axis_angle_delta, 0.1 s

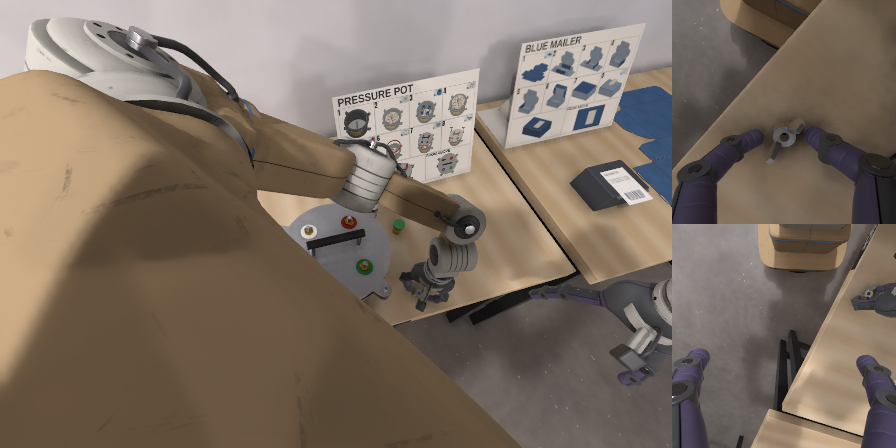R 399 -94 277, 0 0 -100, 0 100 0, 126, tips 0 -74 146, 0 74 147. L 350 111 17, 0 0 -100, -45 89 0, 36, tips 0 27 146, 0 -26 146. Base. Head 55 60. Camera 55 55 738, 28 41 -87, 82 -57 0

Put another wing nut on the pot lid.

right position: 0.0 0.0 0.0; rotation: -0.51 -0.86 -0.03 0.1
left position: 0.0 -0.1 -0.2; rotation: -0.45 -0.89 -0.04 0.1; gripper: 3.6; thumb: 0.0 0.0 0.0; index: 0.0 0.0 0.0
base: 0.0 0.0 0.0
